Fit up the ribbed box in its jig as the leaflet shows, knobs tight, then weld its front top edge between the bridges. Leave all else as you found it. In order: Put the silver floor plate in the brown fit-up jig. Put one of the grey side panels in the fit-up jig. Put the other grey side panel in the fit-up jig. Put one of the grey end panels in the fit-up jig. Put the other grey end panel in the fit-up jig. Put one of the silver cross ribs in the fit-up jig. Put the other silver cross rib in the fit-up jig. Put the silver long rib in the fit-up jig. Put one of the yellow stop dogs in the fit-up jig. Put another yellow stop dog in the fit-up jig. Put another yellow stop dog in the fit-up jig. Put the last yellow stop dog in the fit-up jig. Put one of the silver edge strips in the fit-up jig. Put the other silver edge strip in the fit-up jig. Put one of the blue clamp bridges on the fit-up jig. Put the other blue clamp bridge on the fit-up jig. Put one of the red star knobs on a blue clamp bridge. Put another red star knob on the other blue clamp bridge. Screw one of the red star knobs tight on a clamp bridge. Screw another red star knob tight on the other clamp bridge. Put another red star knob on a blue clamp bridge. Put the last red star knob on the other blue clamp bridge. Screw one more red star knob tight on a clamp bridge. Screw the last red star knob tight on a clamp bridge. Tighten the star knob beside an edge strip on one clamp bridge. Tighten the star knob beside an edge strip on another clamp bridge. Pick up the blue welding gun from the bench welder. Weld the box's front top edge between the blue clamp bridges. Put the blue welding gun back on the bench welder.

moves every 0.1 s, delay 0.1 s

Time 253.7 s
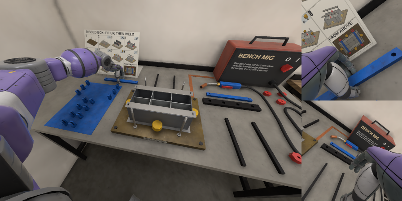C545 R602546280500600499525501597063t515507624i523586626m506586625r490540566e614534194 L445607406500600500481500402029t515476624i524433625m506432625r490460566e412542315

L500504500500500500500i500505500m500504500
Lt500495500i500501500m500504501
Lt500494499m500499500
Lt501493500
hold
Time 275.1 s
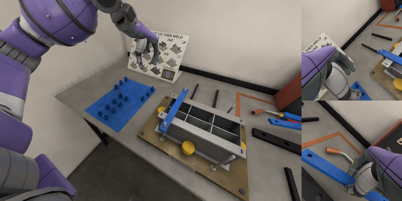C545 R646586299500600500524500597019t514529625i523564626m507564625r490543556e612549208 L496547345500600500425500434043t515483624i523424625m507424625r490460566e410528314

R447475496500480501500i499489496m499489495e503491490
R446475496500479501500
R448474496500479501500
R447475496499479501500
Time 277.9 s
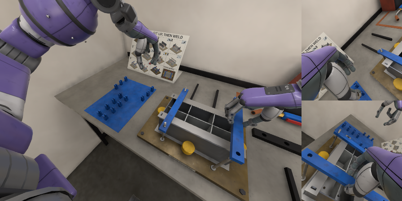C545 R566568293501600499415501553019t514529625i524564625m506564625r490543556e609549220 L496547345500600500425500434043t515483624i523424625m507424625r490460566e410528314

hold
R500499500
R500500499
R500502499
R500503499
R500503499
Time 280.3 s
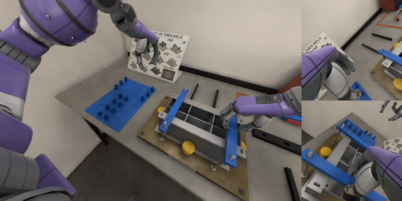C545 R566576293501600500415501553019t514529625i524564625m506564625r490543556e609553218 L496547345500600500425500434043t515483624i523424625m507424625r490460566e410528314

R500503500e501499497
R500502500e501499498
hold
hold
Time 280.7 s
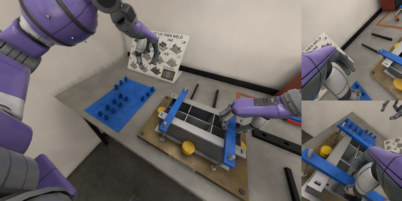C545 R566578293500600500415501553019t514529625i524564625m506564625r490543556e609553217 L496547345500600500425500434043t515483624i523424625m507424625r490460566e410527314

hold
hold
R500500500t502512497i499494498m500494498 Lt500501500i500499500m499498500
Rt500499500i500499500m500499500
Ri500501500m500501500
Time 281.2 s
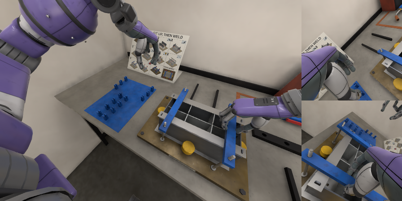C545 R566578293500600500415501553020t515529625i524564625m506564625r490543556e609553217 L496547345500600500425500434044t515483624i523423625m506423625r490460566e410528314

Rt500499500i500502500m500502500
Rt500499500i500502500m500502500
Rt500498500i500503500m500503500
Rt500492499i500508500m500508500r500499504
Rt501491499i500509500m500509500r500498506
Rr500497507
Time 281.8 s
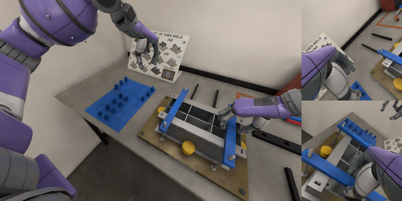C545 R566578293501600500415501553033t514523625i524571625m506571626r490542558e609553217 L496547345500600500425500434046t515483624i523423625m506422625r490460566e410528314

Rr500499505
Rt500499500r500500504
hold
Rr500500502
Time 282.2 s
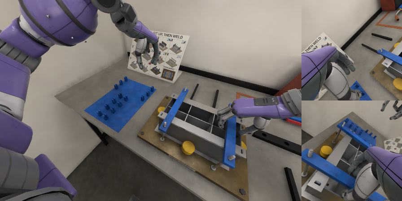C545 R566578293501600500415501553043t515517624i524576625m506576626r490540565e609553217 L496547345500600500425500434046t515483624i523423625m506422625r490460566e410528314

hold
R500496500 L507503500
R500489500 L518507499500501500500
R500481500500502500500 L532513498500502500500
R500474500500505501500 L543516497500502500500
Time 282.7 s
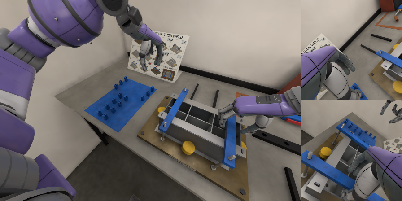C545 R566575293501600500415501553043t515517624i524576625m506576626r490540566e609552218 L501549345500600500424500435046t515483624i523423625m506422625r490460566e413528316

R500471500500510501500 L550519497500502500500
R501469500500515500500 L552520497500502500500
R502472499500518500500 L552520497500503500500e543506515
R504474498500519500500 L552519497501503499500e544504512
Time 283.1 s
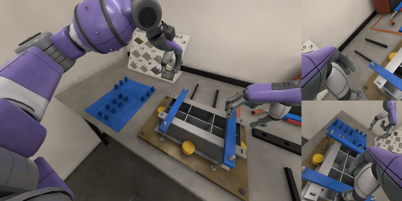C545 R566563293500600500425500566043t515517624i524576625m506576626r490540566e610547218 L521556344499600499422499437046t515483624i523423625m506422625r490460566e428531323

R510479496500519500500 L551519497501502499500e544505509
R515482494501520500500 L551520497501502499500
R519489493501519500500 L550520497501503500500
R523491492500519500500 L551520497
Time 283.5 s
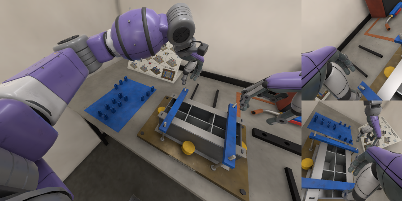C545 R570554291500600500446500584043t515517624i524576625m506576626r490540566e612542214 L542564342499600500420499440046t515483624i523423625m506422625r490460566e447533327

R527493490500519500500 L552520497500502499500
R528494490500520500500 L552520497500502499500
R527495490500519500500e503491476 L551519497501503499500e546505491
R527495490500519500500 L550519498501503499500e546504488
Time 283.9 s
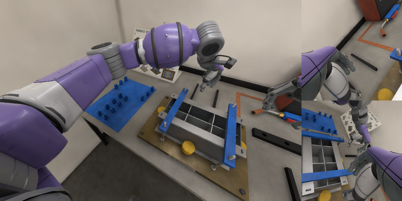C545 R581552288500600500472500596043t515517624i524576625m506576626r490540566e614539206 L564573341499600499418499443046t515483624i523423625m506422625r490460566e467537326

R527495490500519500500 L543520498e539507487
R527495490500519500500 L531524499500502499500e528511489
R527494490500520500500 L517519500e515508494
R527493490500520500500 L506510501e505504498
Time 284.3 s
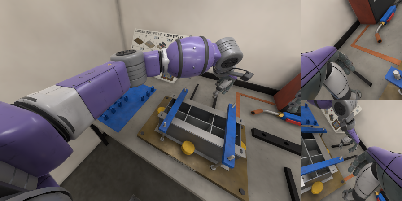C545 R592550283500600500499500600043t515517624i524576625m506576626r490540566e614537197 L579582340500600499416499446046t515483624i523423625m506422625r490460566e483540321

R525494491500518500500
R521495492500514499500
R514498495500510499500
hold
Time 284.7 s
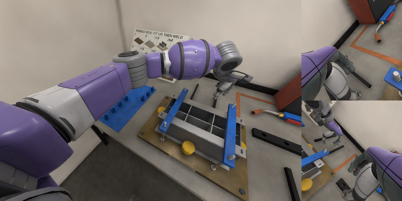C545 R602548280500600500522500597043t515517624i524576625m506576626r490540566e614535192 L580583340500600500416500446046t515483624i523423625m506422625r490460566e484540321

R501500499
hold
R500500500
B500499500
B501497498
B503494496
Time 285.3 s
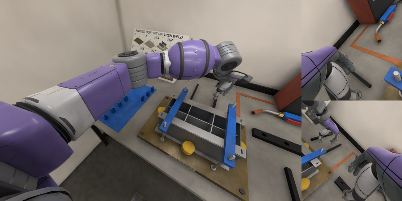C545 R603548279500600500525500597043t515517624i524576625m506576626r490540566e614534191 L580583340500600500416500446046t515483624i523423625m506422625r490460566e484540321

B504490495
B505486493
B507482491
B508479489
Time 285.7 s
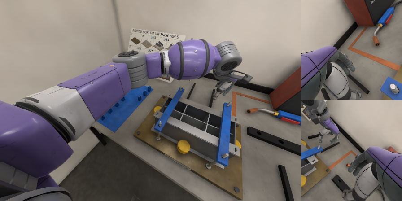C545 R603548279500600500525500597043t515517624i524576625m506576626r490540566e614534191 L580583340501600500416500446046t515483624i523423625m506422625r490460566e484540321

L501500500 B509476488
B510473486
B511471485
B512468483
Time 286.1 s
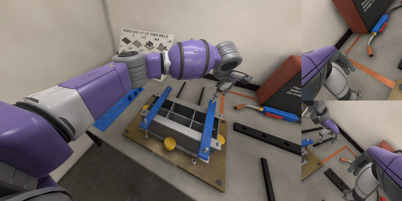C545 R603548280500600500524500597043t515517624i524576625m506576626r490540566e614534192 L580583340500600500416500446046t515483624i523423625m506422625r490460566e484540321

B513466482
B514464481
B514463481
B515461480
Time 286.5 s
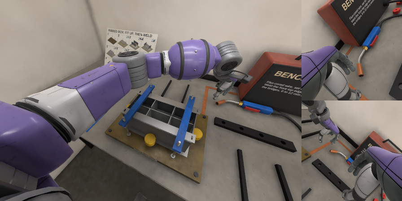C545 R603548280500600500525500597043t515517624i524576625m506576626r490540566e614534192 L580583340500600500416500446046t515483624i523423625m506422625r490460566e484540321

B515459479
B515459479
B515458478
B516458478
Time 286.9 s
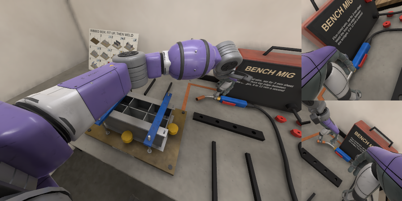C545 R603548280500600500524500597043t515517624i524576625m506576626r490540566e614534191 L580583340500600500416500446046t515483624i523423625m506422625r490460566e484540321

B516459479
B515460480
B514461480
B514462480
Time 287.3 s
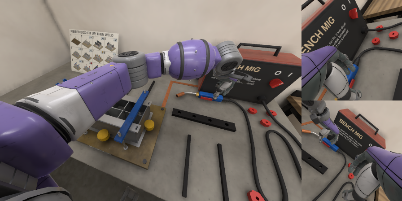C545 R603548280500600500524500597043t515517624i524576625m506576626r490540566e614534191 L580583340500600500416500446046t515483624i523423625m506422625r490460566e484540321

B514463480
B514464481
B513466483
B511469484
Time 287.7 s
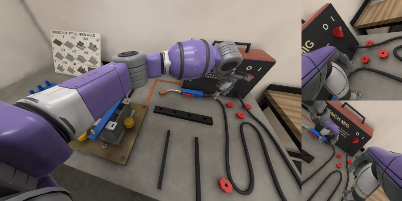C545 R603548280500600500524500597043t515517624i524576625m506576626r490540566e614534191 L580583340500600500416500446046t515483624i523423625m506422625r490460566e484540321

B510472485
B510475487
B509478489
B507481490
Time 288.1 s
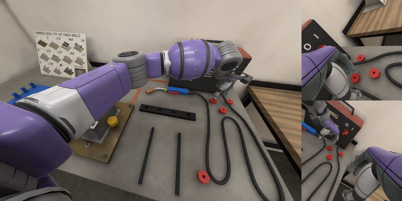C545 R603548280500600500524499597043t515517624i524576625m506576626r490540566e614534192 L580583340500600500416500446046t515483624i523423625m506422625r490460566e484540321

B506484492
B505488494
B503492496
B502495497
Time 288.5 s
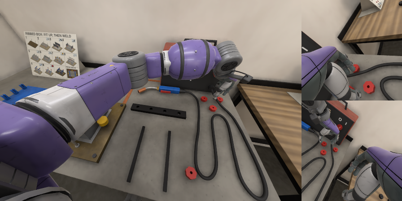C545 R603548280500600500524500597043t515517624i524576625m506576626r490540566e614534192 L580583340500600500416500446046t515483624i523423625m506422625r490460566e484540321

hold
hold
hold
L498509500
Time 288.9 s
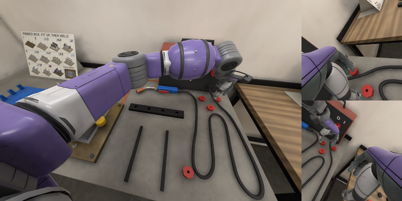C545 R603548280500600500524500597043t515517624i524576625m506576626r490540566e614534192 L580583340500600500416500446046t515483624i523423625m506422625r490460566e484540321

L498519499
L498526499
L499524500
L500515500
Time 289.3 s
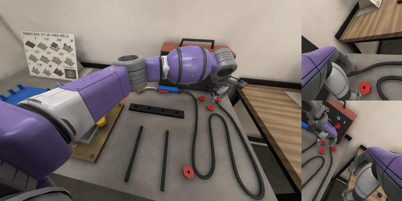C545 R603548280500600500524500597043t515517624i524576625m506576626r490540566e614534192 L579589340500600500416500446046t515483624i523423625m506422625r490460566e484544321

L500505500
hold
hold
L500506500
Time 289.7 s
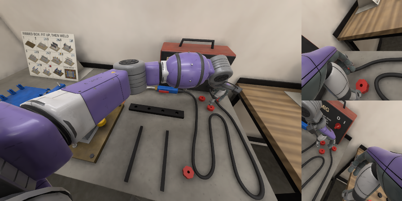C545 R603548280500600500524500597043t515517624i524576625m506576626r490540566e614534192 L579593340500600500416500446046t515483624i523423625m506422625r490460566e483546320

L500512500
L500518500501500501500
L500520500
L500521500
